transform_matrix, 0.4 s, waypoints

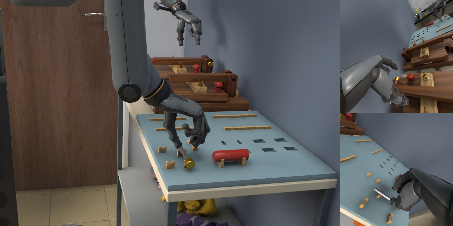R 310 -427 872, 14 -2 -99, 97 -19 14, 22, tips 16 28 123, 25 66 125, 6 66 124, -13 40 67. L 653 234 979, 8 -19 -98, -38 90 -21, 56, tips 17 3 124, 28 -95 125, 6 -44 75, -13 -41 66. Base. Camera -91 -1167 1246, 41 85 -34, 91 -41 6
right matrix: 0.191 0.972 0.137 0.310 0.982 -0.190 -0.019 -0.427 0.008 0.138 -0.990 0.872; gripper: 0.022; thumb: 0.016 0.028 0.123; index: 0.025 0.066 0.125; middle: 0.006 0.066 0.124; ring: -0.013 0.040 0.067
left matrix: -0.920 -0.383 0.079 0.653 -0.391 0.900 -0.194 0.234 0.004 -0.209 -0.978 0.979; gripper: 0.056; thumb: 0.017 0.003 0.124; index: 0.028 -0.095 0.125; middle: 0.006 -0.044 0.075; ring: -0.013 -0.041 0.066
base: 0.000 0.000 0.000

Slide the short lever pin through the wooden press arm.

right matrix: 0.199 0.970 0.137 0.311 0.980 -0.198 -0.020 -0.427 0.007 0.138 -0.990 0.850; thumb: 0.016 0.027 0.123
left matrix: -0.920 -0.384 0.078 0.653 -0.391 0.900 -0.194 0.234 0.004 -0.209 -0.978 0.979; thumb: 0.017 0.002 0.124; index: 0.028 -0.096 0.125
